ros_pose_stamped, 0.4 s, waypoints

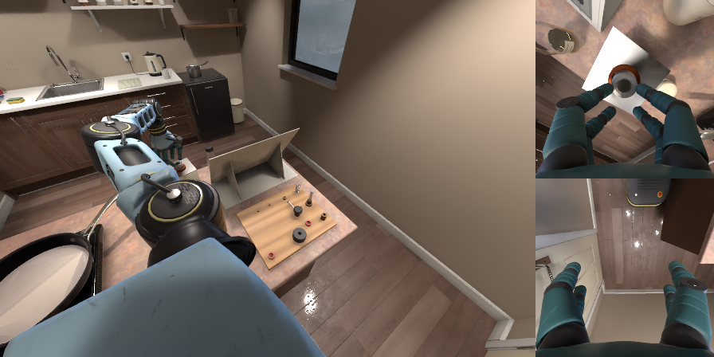R 485 -240 1285, 0 0 -100, 0 100 0, 112, tips 19 -66 131, 19 66 131, -19 66 131, -19 -66 131. L 66 794 1097, 0 0 -100, -74 -67 0, 28, tips 18 22 131, 19 -22 131, -19 -20 131, -19 20 131. Base. Head 58 45. Camera 95 71 1582, 38 60 -71, 85 -53 0
right_pose: {position: {x: 0.4845, y: -0.2397, z: 1.2847}, orientation: {x: -0.001, y: -1.000, z: 0.000, w: 0.001}}
right_gripper: {position: 0.1117}
right_thumb: {thumb_x: 0.0186, thumb_y: -0.0658, thumb_z: 0.1312}
right_index: {index_x: 0.0186, index_y: 0.0657, index_z: 0.1312}
right_middle: {middle_x: -0.0186, middle_y: 0.0657, middle_z: 0.1312}
right_ring: {ring_x: -0.0186, ring_y: -0.0657, ring_z: 0.1312}
left_pose: {position: {x: 0.0661, y: 0.7935, z: 1.0972}, orientation: {x: 0.913, y: -0.408, z: 0.000, w: 0.001}}
left_gripper: {position: 0.0280}
left_thumb: {thumb_x: 0.0184, thumb_y: 0.0219, thumb_z: 0.1311}
left_index: {index_x: 0.0186, index_y: -0.0224, index_z: 0.1310}
left_middle: {middle_x: -0.0186, middle_y: -0.0202, middle_z: 0.1308}
left_ring: {ring_x: -0.0186, ring_y: 0.0200, ring_z: 0.1313}
base: {forward: 0.0000, left: 0.0000, turn_left: 0.000}
head: {pan: 1.011, tilt: 0.784}

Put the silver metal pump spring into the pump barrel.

left_pose: {position: {x: 0.0661, y: 0.7933, z: 1.1071}, orientation: {x: 0.913, y: -0.408, z: 0.000, w: 0.001}}
left_gripper: {position: 0.0288}
left_thumb: {thumb_x: 0.0184, thumb_y: 0.0230, thumb_z: 0.1310}
left_index: {index_x: 0.0186, index_y: -0.0220, index_z: 0.1310}
left_middle: {middle_x: -0.0186, middle_y: -0.0234, middle_z: 0.1308}
left_ring: {ring_x: -0.0186, ring_y: 0.0236, ring_z: 0.1313}
head: {pan: 1.009, tilt: 0.784}
